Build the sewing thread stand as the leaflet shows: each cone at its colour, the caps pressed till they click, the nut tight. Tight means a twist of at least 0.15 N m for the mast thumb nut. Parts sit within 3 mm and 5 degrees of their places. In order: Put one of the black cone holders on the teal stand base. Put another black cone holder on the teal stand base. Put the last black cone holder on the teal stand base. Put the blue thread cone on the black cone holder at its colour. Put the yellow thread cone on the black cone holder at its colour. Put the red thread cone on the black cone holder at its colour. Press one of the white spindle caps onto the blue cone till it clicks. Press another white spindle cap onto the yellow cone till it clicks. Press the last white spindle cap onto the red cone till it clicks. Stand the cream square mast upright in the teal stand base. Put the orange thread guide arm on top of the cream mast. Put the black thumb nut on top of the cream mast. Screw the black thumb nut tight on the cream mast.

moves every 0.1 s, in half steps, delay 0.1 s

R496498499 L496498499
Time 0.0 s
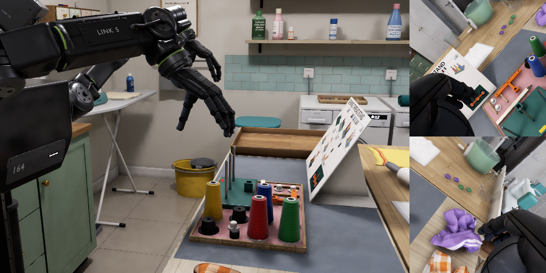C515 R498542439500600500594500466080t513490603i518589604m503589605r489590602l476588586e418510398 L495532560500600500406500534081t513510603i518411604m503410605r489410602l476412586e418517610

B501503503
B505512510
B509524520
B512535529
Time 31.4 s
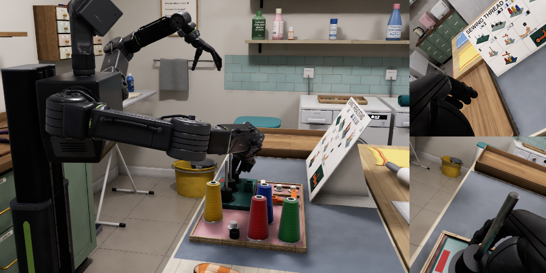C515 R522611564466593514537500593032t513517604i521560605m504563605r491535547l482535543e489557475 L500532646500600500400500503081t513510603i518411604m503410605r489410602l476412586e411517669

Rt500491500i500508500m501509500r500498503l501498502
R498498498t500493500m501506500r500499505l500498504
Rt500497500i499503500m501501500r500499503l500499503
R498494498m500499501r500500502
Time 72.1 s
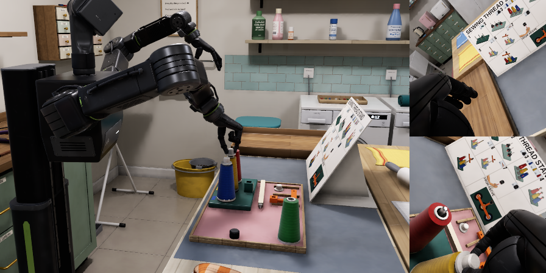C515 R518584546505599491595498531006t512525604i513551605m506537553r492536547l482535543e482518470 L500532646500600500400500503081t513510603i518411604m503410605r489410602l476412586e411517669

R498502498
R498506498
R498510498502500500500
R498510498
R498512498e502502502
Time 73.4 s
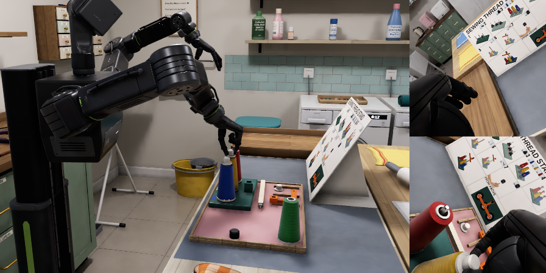C515 R519585546505600492595498531007t512524604i513550605m506537553r492536547l482535543e482518470 L500532646500600500400500503081t513510603i518411604m503410605r489410602l476412586e412517669

hold
R496500499t501507498i501494498
R496498499t500502499i500498499
Rt500499500i500501500
R498492498t500498500i500501500
R502476498t500498500i500502500
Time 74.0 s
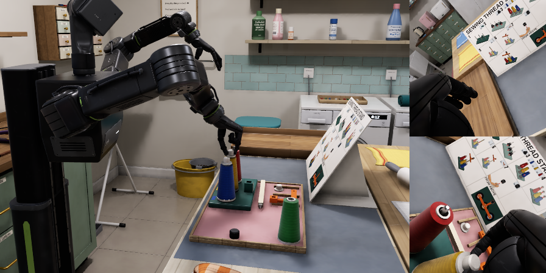C515 R519585546505600492595498531008t511524604i513552605m506537553r492536547l482535543e482518470 L500532646500600500400500503081t513510603i518411604m503410605r489410602l476412586e411517669

R514460501502502500500i500500499
R545464508503506503500t501497500i500503500
R577482515505510503500i500505500m500500502r500499503l500500501
R598508519505514503500i500506500m500499506l500498505e525526546
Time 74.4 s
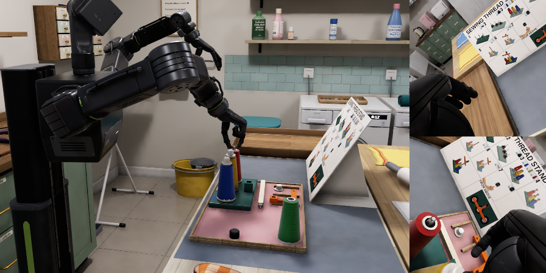C515 R523580547504600493596498529012t512521604i513554605m506537553r492536547l482535543e481517470 L500532646500600500400500503081t513510603i518411604m503410605r489410602l476412586e411517669

R606530521506514501500m500499506r500499506l500499503e529538553
R608546521508514502500m499500506r500499504e530550558
R604556521508514502500t501501500m499500504r500499505l501500504e532562562
R596568519506512499500t501506499i500496499m500500502r500499502l501499503e527566563
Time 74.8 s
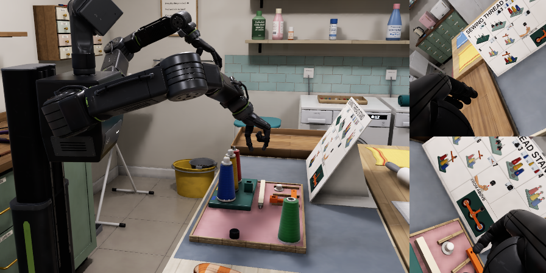C515 R542585551500600496598500521015t512520604i513559605m505536560r492534553l482534547e486523479 L500532646500600500400500503081t513510603i518411604m503410605r489410602l476412586e411517669

R584580516506510499500t500501500i499500500m500500501r500500502l501499503
R563594512504508499500t500502500i500499500
R541598507504506499500t500505499i501495499m500500498r500500499l500500499
R522584503t500499500i500500501m500500501r499500500l500501500
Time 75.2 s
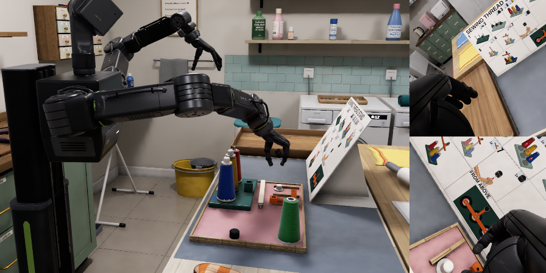C515 R556599554499600499599501515012t513523604i513558605m505536562r492534555l482532550e490535489 L500532646500600500400500503081t513510603i518411604m503410605r489410602l476412586e411517669

R508564500t500496501
R500536498r500500501l500500501
R498516498
hold
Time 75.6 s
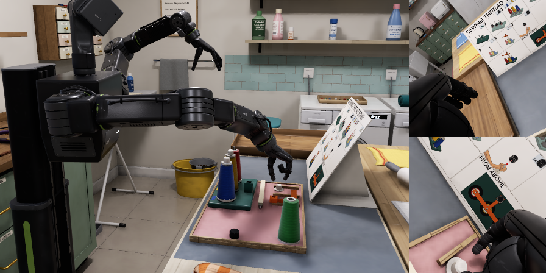C515 R558610555499600500599501515014t513520605i513558606m505536563r492534555l482533550e491543492 L500532646500600500400500503081t513510603i518411604m503410605r489410602l476412586e411517669

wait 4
R497498497
hold
hold
hold
R498520498500502498500e502510511
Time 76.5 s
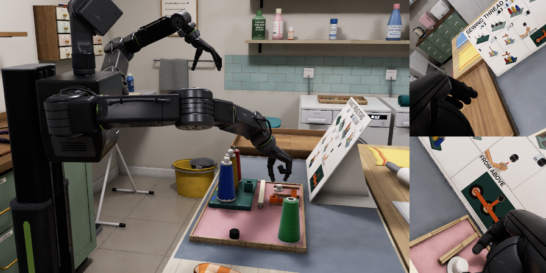C515 R558610555500600500599500515015t513520605i513558606m505536563r492534556l482533550e491543492 L500532646500600500400500503081t513510603i518411604m503410605r489410602l476412586e411517669

R499540496t500504500i500496500e503520515
R499540496t500506500i500494500
R498524498t500506500i500494500
Rt500505500i501493500
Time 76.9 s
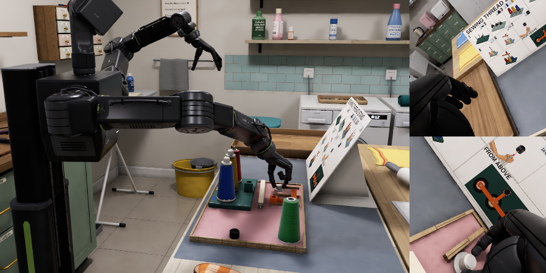C515 R558615554500600500599500514009t513524605i513554606m505536563r492534556l482533550e491545493 L500532646500600500400500503081t513510603i518411604m503410605r489410602l476412586e411517669

Rt500501500
Rt500505498i500494498m500500499r500500499l500500499
Rt501510497i501490496m500500497r500500497l500500498
Rl501500498
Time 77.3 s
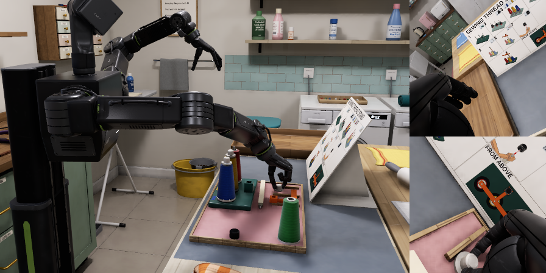C515 R558616554500600500599500514006t513525605i513551606m505536562r492534555l482533550e491546493 L500532646500600500400500503081t513510603i518411604m503410605r489410602l476412586e411517669

R496496499t501511497i502491497m500500497l501500498
R485478501m500500497r500500498l501500498
R472456504r500500498
R451430510t500508498i500493498m500500497r500500498l500500498
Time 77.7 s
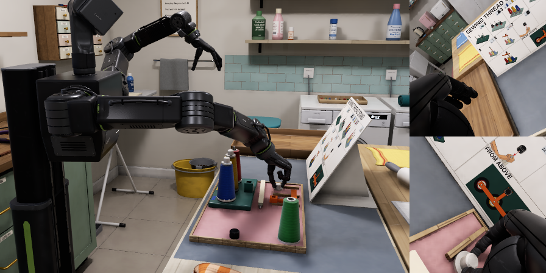C515 R557614555500600500599499514006t513525604i514551605m505537558r492534552l483533547e491545493 L500532646500600500400500503081t513510603i518411604m503410605r489410602l476412586e411517669

R432414514t501507499i500494499r500500498
R418404519t501508498i501493498r500501498l500501499e490428479
R411402522t501509498i501491498m500501499l500501499e486424487
R409402523i502490497m500501499l500501499e483424492
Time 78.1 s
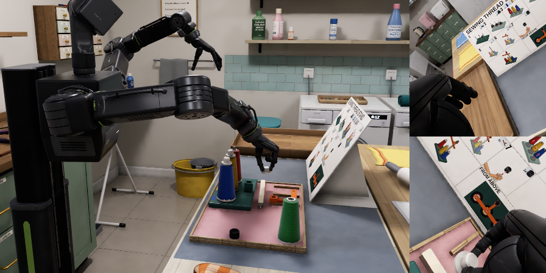C515 R546600557501600501599499514006t513526605i513552606m505537556r492534550l482533545e490536488 L500532646500600500400500503081t513510603i518411604m503410605r489410602l476412586e411517669

R409402523t501510497m500501498r500501499l500501499
R407408521i502490496r499501498l500501499
R410418519m500500498l500501499
R425454514r500501499l500500499
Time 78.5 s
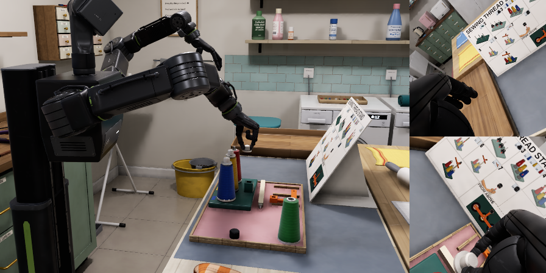C515 R531584562501600501599499514006t513526605i514551606m505538554r492535548l482535544e487523486 L500532646500600500400500503081t513510603i518411604m503410605r489410602l476412586e411517669

R447490509
R472508504
R487508501t501508498i501492498
Rt501506499i500494499m500500501
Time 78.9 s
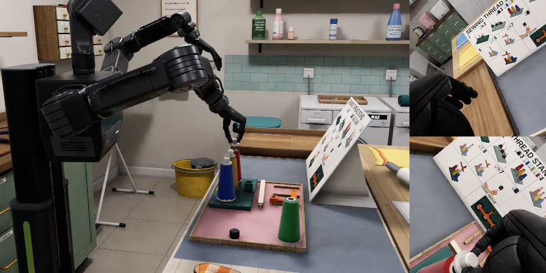C515 R522581564501600500599499514006t513526605i514551605m505538553r492536547l482535543e486519486 L500532646500600500400500503081t513510603i518411604m503410605r489410602l476412586e411517669

Rt501505499i500495499m500500502r500499502l500500501
Rm500499503l501499502
Ri501494498r500499502
R498504498
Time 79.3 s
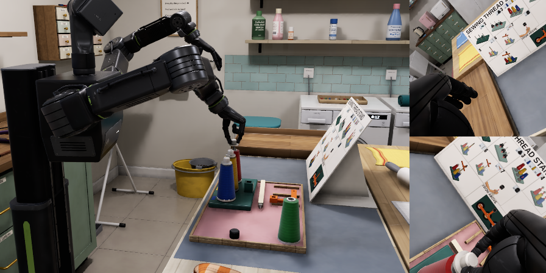C515 R522581564500600500599500514006t514526605i513552606m506537555r492535549l482534545e486519487 L500532646500600500400500503081t513510603i518411604m503410605r489410602l476412586e411517669

R499508496498500500500e501500506
R499512496e501500506
R499510496
R498508498
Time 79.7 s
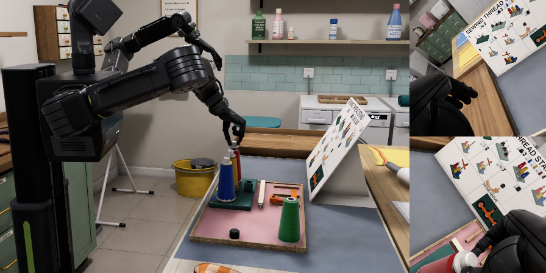C515 R522583563500600499599500514006t514526605i513552606m505537556r492535550l482534545e486519487 L500532646500600500400500503081t513510603i518411604m503410605r489410602l476412586e411517669

hold
hold
hold
hold
R498502498
